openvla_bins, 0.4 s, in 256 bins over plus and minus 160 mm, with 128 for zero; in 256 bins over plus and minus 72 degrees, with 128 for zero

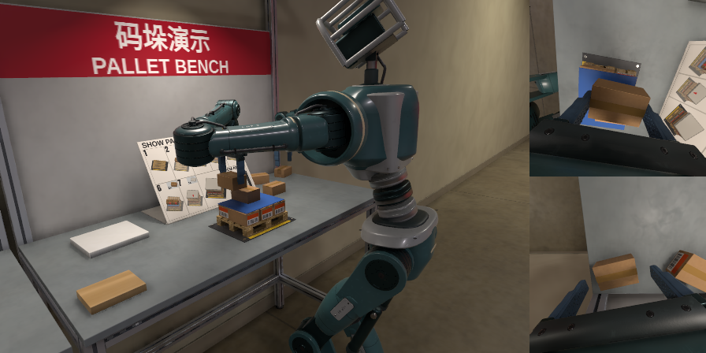R 93 -75 1698, 4 97 25, -54 23 -81, 109. L -103 4 1088, 4 97 25, -66 -17 73, 82. Base. Camera 444, -4 -97 -26

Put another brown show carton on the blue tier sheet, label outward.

127 129 132 128 127 128 252 125 132 126 128 125 127 177 128 128 128
